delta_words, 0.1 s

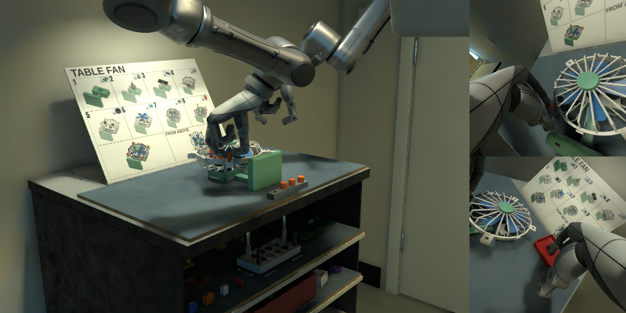R 97 233 1243, -1 100 0, -98 -1 22, 22, tips 15 24 122, 17 78 123, 7 47 80, -11 44 71. L -18 263 1029, 1 100 1, 100 -1 4, 1, tips 18 -38 121, 19 -61 123, 7 -49 68, -11 -47 60. Camera 346, 0 25 97, 100 2 0

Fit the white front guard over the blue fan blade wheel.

R right 0 open 1t500500500i500500500m500500500r500500500 L right 0 tipaway 1 tipright 3 close 1t502490496i501509496m500501500r500500500
